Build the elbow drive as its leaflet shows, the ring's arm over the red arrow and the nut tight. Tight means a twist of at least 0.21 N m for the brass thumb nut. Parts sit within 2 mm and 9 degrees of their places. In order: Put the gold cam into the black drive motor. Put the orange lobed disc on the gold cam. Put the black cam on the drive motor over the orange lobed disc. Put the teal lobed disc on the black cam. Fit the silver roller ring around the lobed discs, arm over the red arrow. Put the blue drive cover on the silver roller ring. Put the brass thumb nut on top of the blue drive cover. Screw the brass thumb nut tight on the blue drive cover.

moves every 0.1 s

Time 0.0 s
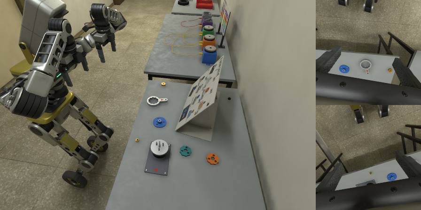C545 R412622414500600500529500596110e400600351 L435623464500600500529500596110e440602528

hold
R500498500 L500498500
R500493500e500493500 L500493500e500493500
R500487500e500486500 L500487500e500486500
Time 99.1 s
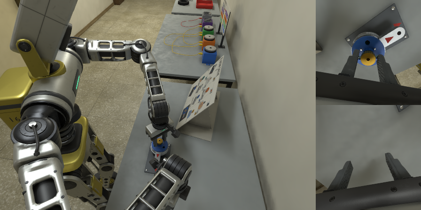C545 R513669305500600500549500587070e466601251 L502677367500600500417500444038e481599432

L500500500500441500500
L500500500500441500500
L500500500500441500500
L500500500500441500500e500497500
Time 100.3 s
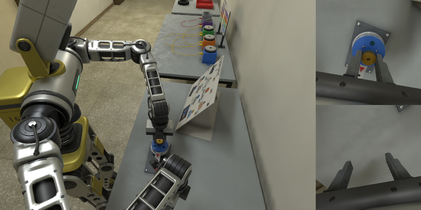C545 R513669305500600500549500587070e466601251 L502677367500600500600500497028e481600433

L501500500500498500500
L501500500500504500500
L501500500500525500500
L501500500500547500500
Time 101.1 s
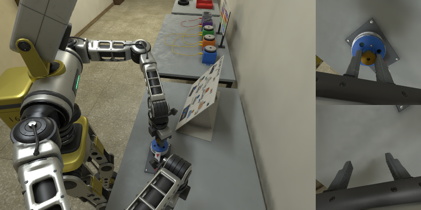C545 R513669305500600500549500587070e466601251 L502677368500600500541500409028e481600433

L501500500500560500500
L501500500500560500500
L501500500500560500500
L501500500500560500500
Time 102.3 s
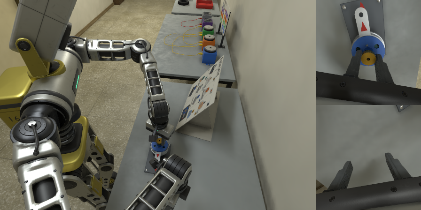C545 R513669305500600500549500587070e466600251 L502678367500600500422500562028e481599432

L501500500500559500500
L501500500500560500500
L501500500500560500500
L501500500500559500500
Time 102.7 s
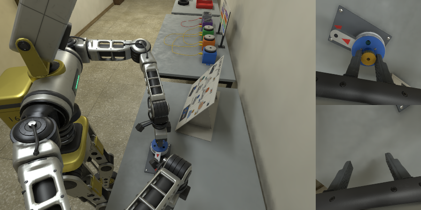C545 R513669305500600500549500587070e466600251 L502678367500600500499500600028e481599433

L501500500500559500500
L501500500500559500500
L501500500500559500500
L501500500500555500500
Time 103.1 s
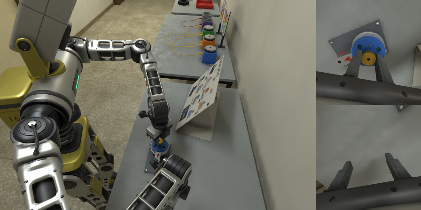C545 R513669305500600500549500587070e466600251 L502678367500600500576500565028e481599433

L501500500500535500500
hold
hold
L501500500500500500500
hold
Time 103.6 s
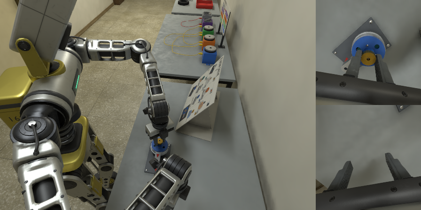C545 R513669305500600500549500587070e466600251 L502678367500600500588500548028e481599433

L501500500500500500514
L501500500500499500510
hold
hold
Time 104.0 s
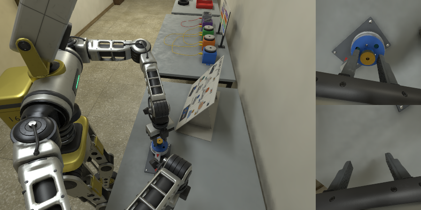C545 R513669305500600500549500587070e466600251 L502678368500600500588500548038e481599433

L499500499500496500500
L499500499500476500500
L500500500500454500500
L500500500500443500500e500498500
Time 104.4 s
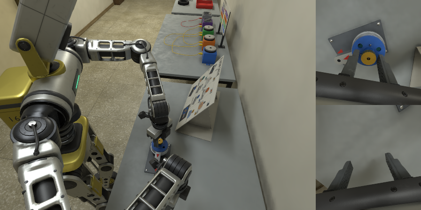C545 R513669305500600500549500587070e466600251 L502678367500600500557500582038e481599432

L500501501500441500500
L500500500500441500500
L500500500500440500500
L500500500500440500500
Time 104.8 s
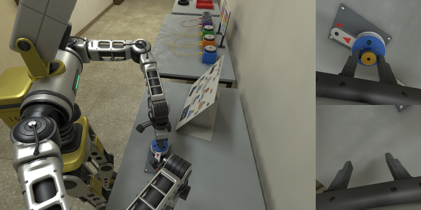C545 R513669305500600500549500587070e466600251 L502678367500600500472500596038e481599432

L500500500500441500500
L500500500500441500500e500497501
L500500500500441500500
L500499500500441500500
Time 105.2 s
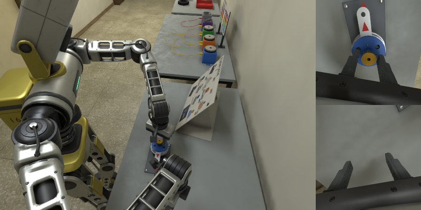C545 R513669305500600500549500587070e466602251 L502678367500600500408500539038e481599432

L500499500500441500500
L500501500500441500500
L500501500500441499500
L500500500500441499500
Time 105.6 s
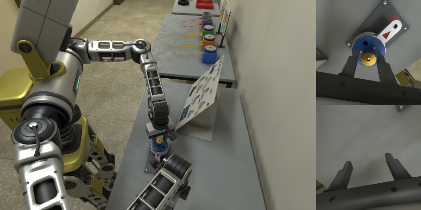C545 R513669305500600500549500587070e466601251 L502678367500600500411500454038e481599432

L500500500500441500500
L500500500500441500500
L500500500500441500500
L500500500500441500500
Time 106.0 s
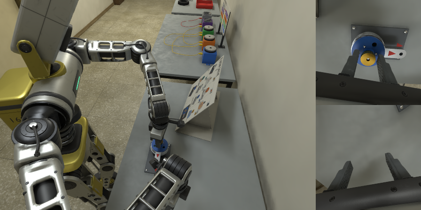C545 R513669305500600500549500587070e466601251 L502678367500600500469500405038e481600432

L500500500500440500500e500498500
L500500500500440500500
L500500500500441500500
L500500500500441500500
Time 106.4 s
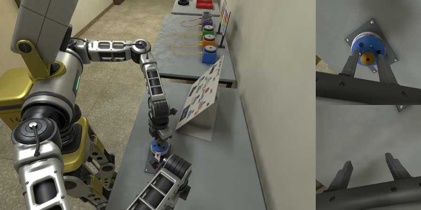C545 R513669305500600500549500587070e466601251 L502678367500600500563500422038e481600432

L500500500500441500500
L499500500500441500500
L499500500500445500462
L500500500500465500500
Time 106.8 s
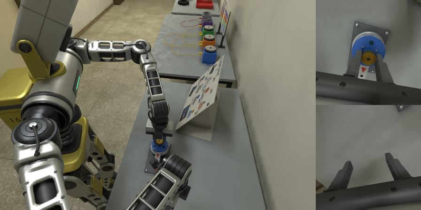C545 R513669305500600500549500587070e466601251 L502678367500600500600500493028e481600433

hold
hold
L500500500500504500500
L501500500500525500500
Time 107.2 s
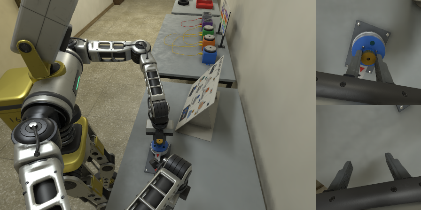C545 R513669305500600500549500587070e466601251 L502678367500600500600500495028e481600433

L501500500500547500500
L501500500500557500500
L501500500500559500500e500497499
L501500500500559500500
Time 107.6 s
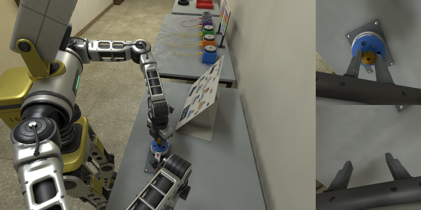C545 R513669305500600500549500587070e466601251 L502678367500600500560500420028e481600433

L501500500500560500500
L501500500500560500500
L501500500500559500500
L501500500500559500500
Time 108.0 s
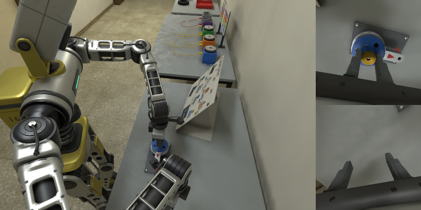C545 R513669305500600500549500587070e466601251 L502678368500600500486500401028e481600433

L501500500500559500500
L501500499500559500500
L501500499500560500500
L501500499500560500500
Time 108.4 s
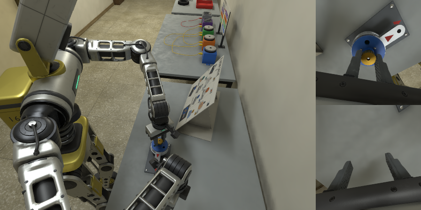C545 R513669305500600500549500587070e466601251 L502678368500600501409500458028e481600432

L501500499500559500500
L501500499500559500500
L501500499499559500500
L501500499499559500500
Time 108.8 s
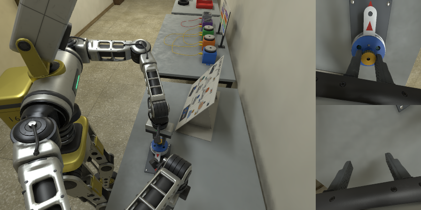C545 R513669305500600500549500587070e466601251 L502678368500600500410500543028e481600432

L500500499500560500500
L500500499500560500500
L500501499500559500500
L500501499500559500500
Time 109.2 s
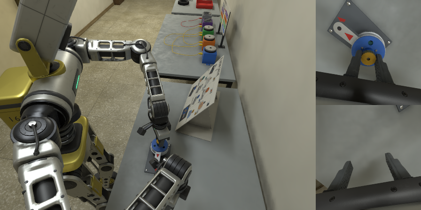C545 R513669305500600500549500587070e466601251 L502678367501600500477500597028e481600432

L500501499500559501500
L500501500500559501500
L500501500500560500500
L500501500500560500500
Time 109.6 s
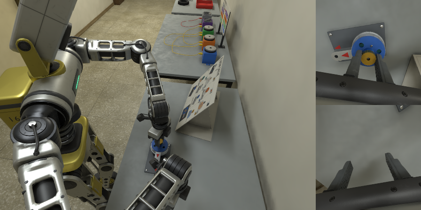C545 R513669305500600500549500587070e466601251 L502678367500600500561500579028e481600432

L500501500500555500500
L500501500500534500500
L500500500500513500500
hold
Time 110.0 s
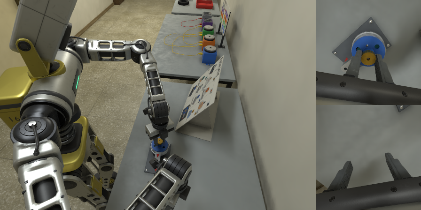C545 R513669305500600500549500587070e466601251 L502678367500600500588500548028e481600432

hold
L500500500500499500514
L500500500500499500510
L500500500500500500500
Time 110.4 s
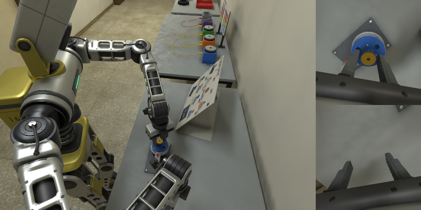C545 R513669305500600500549500587070e466601251 L502678367500600500588500548038e481600432

hold
L500500500500496500500
L500500500500475500500e500497500
L500501500500453500500
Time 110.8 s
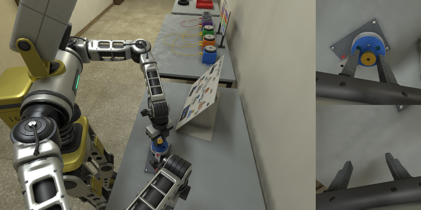C545 R513669305500600500549500587070e466601251 L502678367500600500573500568038e481599432

L500500500500443500500
L500500500500441500500
L500500500500441500500
L500500500500441500500
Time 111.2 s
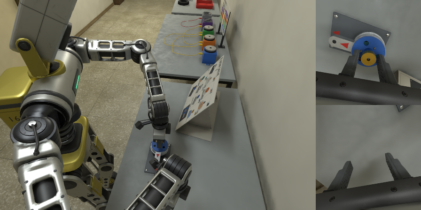C545 R513669305500600500549500587070e466600251 L502678367500600500494500600038e481600432

L500500500500441500500e500498500
L500500500500441500500
L501500500500441500500
L501500500500441500500
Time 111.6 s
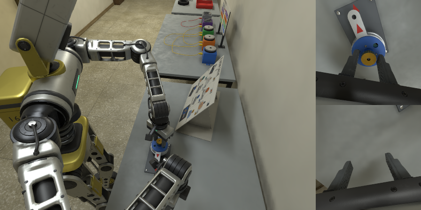C545 R513669305500600500549500587070e466600251 L502678367500600500419500559038e481599432

L500500500500441499500
L500500500500441499500
L500500500500441500500e500498500
L500500500500440500500
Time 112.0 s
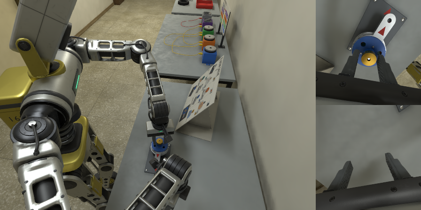C545 R513669305500600500549500587070e466601251 L502678368500600500403500475038e481599432

L500500500500441500500
L500500500500441500500
L500500500500441500500
L500500500500441500500
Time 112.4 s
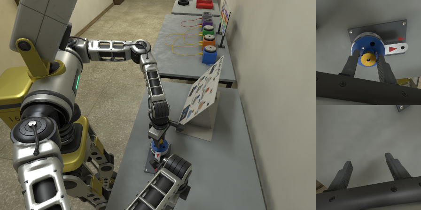C545 R513669305500600500549500587070e466601251 L502678367500600500458500409038e481600432

L500500500500441500500
L499500500500441500500e500499501
L499500500500441500500
L500500500500440500500
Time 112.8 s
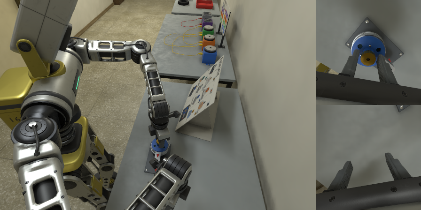C545 R513669305500600500549500587070e466601251 L502678367500600500544500410038e481600433

L500500500500440500500
L500500500501441500500
L500500500501441500500e500499499
L500500500500445500462
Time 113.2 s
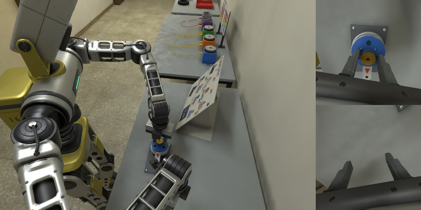C545 R513669305500600500549500587070e466601251 L502678367500600500594500467038e481600432

L500500500500466500500
L500500500500488500500
hold
L501500500500504500500
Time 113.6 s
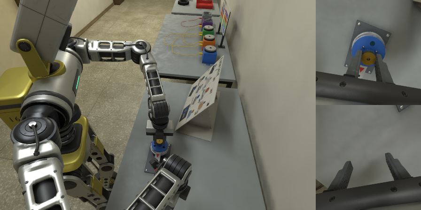C545 R513669305500600500549500587070e466601251 L502678367500600500600500496028e481600433

L501500500500524500500
L501500500500547500500
L501500500500558500500
L501500500500559500500
